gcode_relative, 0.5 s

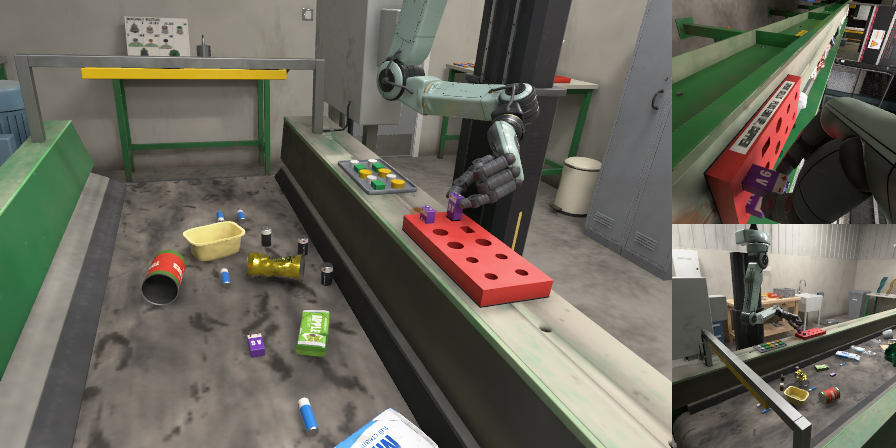R 187 320 273, 85 0 -53, -2 100 -4, 12, tips 22 34 148, 21 75 150, 9 54 76, -14 52 67. Base. Camera 681 1051 590, -30 -86 -41, -95 30 5

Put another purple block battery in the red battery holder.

G91 G1 X1.4 Y0.2 Z-2.8 A0.2 B0.4 C-0.6 S0.0
